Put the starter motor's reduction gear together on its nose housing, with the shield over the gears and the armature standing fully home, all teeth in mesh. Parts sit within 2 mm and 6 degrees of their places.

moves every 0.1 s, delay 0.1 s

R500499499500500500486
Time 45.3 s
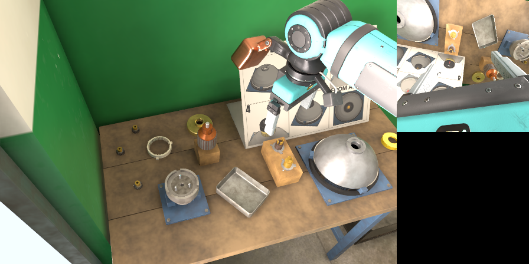C553 R547640365500600500423500436110

R490501502
R475505507
R456511513500499500500
R441518518500497500500
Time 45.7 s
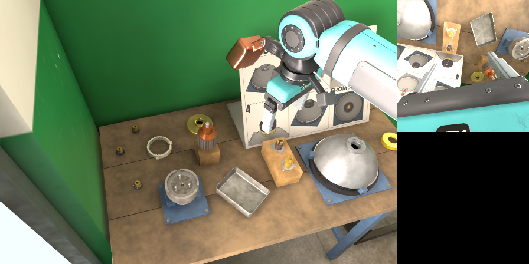C553 R543641367500600500423500436096

R431521520500492500500
R426524521500485500500
R425526521500479501500
R425528520500474501500
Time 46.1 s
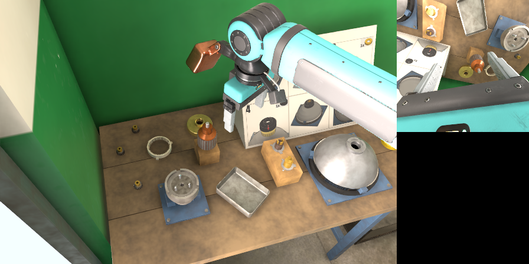C553 R521648373501600500430501429096

R427531520500470501500
R428534519500467501500
R429537520500465501500
R432540520500465501500
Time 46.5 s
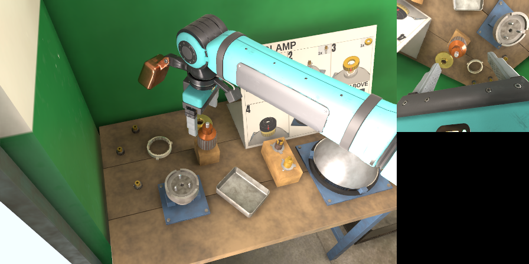C553 R497659380501600500457500410096

R435545519500464501500
R440550519500464501500
R448557516500465501500
R459562513500468501500
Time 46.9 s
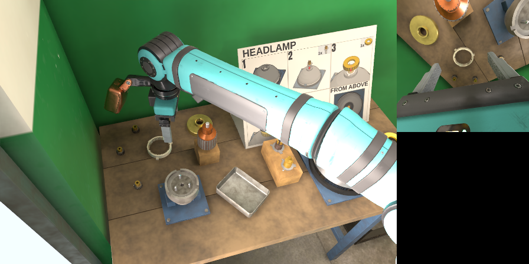C553 R476673386500600500496500400096

R473559508500475500500
R485549503500483500500
R494533500500490501500
R499517499
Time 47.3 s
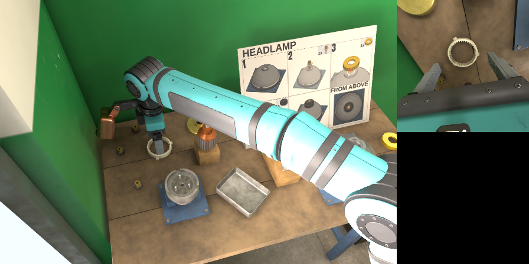C553 R467692389501600500523500403096

hold
R501501500500500500500
hold
hold
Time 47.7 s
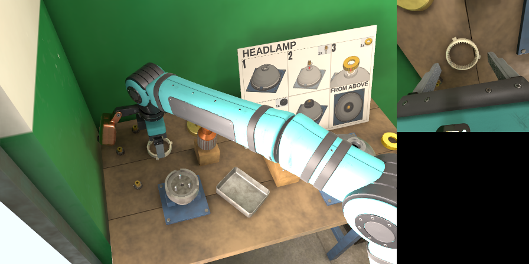C553 R467695389500600500525500403096

R501507501
R502515501
R503519501
R503517500
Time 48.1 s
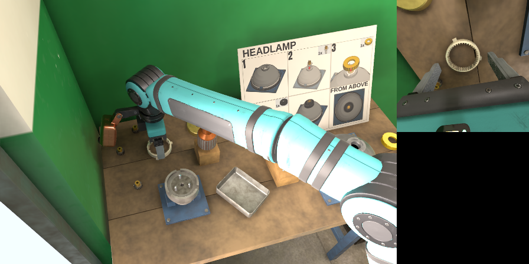C553 R467698389500600500525500403096

R502510499
R501505499500500500460
R501500500500500500460
R501499500500500500460
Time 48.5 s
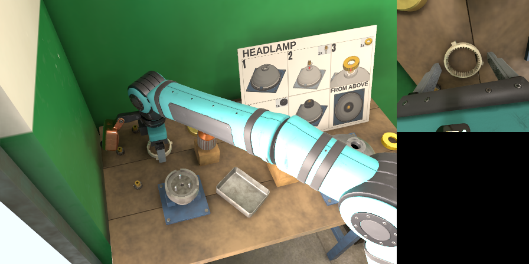C553 R467702389500600500525500403083

R501498500500500501460
R501496499500500501490
R502484499500502500490
R503468496500505500490
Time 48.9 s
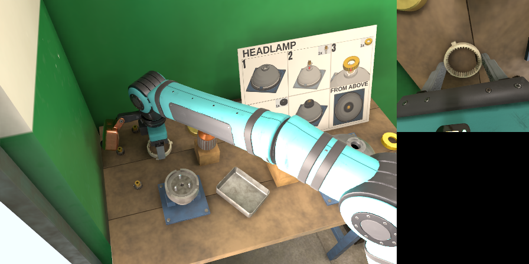C553 R467702389500600500525500403073

R507451487500514500500
R512441474500522500500
R519440458500530500500
R524445446500535500500
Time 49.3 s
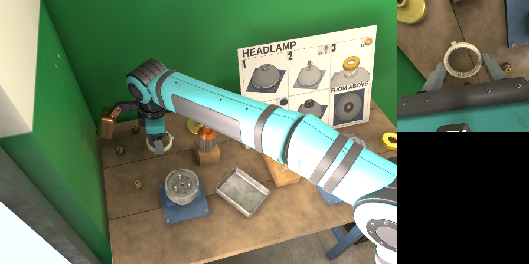C553 R469687384500600500509500400073

R529455436500536500500
R531465430500534500500
R533476428500527500500
R533486431500519500500
